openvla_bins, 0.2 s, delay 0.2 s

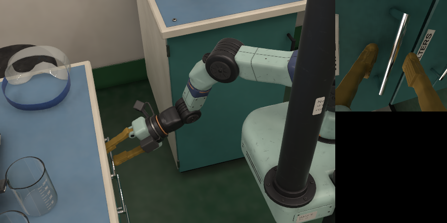R -139 108 1083, -84 50 21, 49 54 69, 38. Camera 889, -7 -70 -71

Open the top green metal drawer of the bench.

127 129 128 128 128 128 97
